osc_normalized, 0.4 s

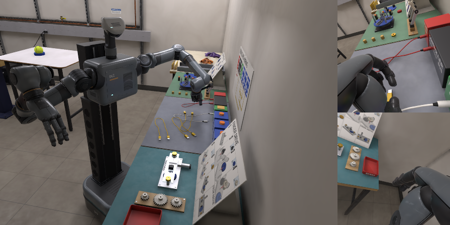R 370 -526 316, 0 0 -100, 100 0 0, 96, tips 17 -13 122, 29 106 123, 6 107 125, -18 107 121. L 405 456 107, 22 19 -96, 78 -62 6, 9, tips 17 -28 108, 26 -64 109, 6 -44 75, -13 -41 66. Base. Camera 1127 -828 789, -54 70 -46, 78 63 4

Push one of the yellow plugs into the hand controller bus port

[0.004, 0.002, 0.000, 0.000, 0.000, 0.000, -1.00, 0.000, 0.000, 0.000, 0.000, 0.000, 0.000, 0.000, 0.000, 0.000, 0.000, 0.000, 0.000, -0.090, -0.047, 0.071, 0.000, 0.000, 0.000, 0.81, 0.000, 0.000, 0.000, 0.000, 0.000, 0.000, 0.000, 0.000, 0.000, 0.000, 0.000, 0.000, 0.000, 0.000, 0.001]
